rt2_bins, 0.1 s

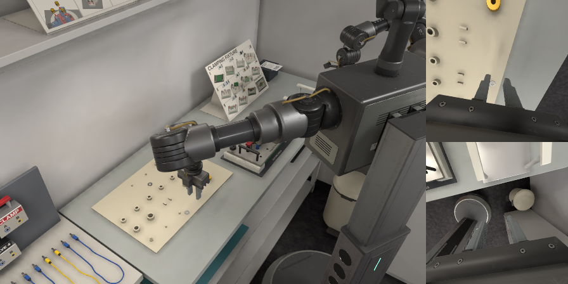R 427 -252 201, 0 0 -100, 50 -87 0, 44. L 277 520 75, 0 0 -100, -87 -49 0, 29. Base. Camera -552 832 1043, 70 -33 -63, -43 -90 0

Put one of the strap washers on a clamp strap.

0 128 128 128 128 128 128 153 124 137 124 128 128 128 188 128 128 128
